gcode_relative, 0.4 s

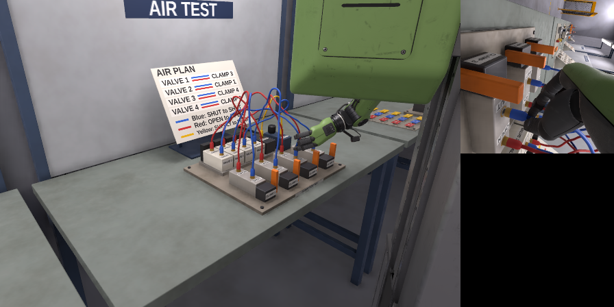R 203 -556 959, 85 -16 -50, 17 98 -1, 0, tips 20 38 124, 21 57 125, 6 33 90, -11 40 108. Base. Camera 47 474 1361, 34 -86 -39, -93 -37 0

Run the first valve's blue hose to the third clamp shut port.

G91 G1 X-0.1 Y-0.5 Z-2.3
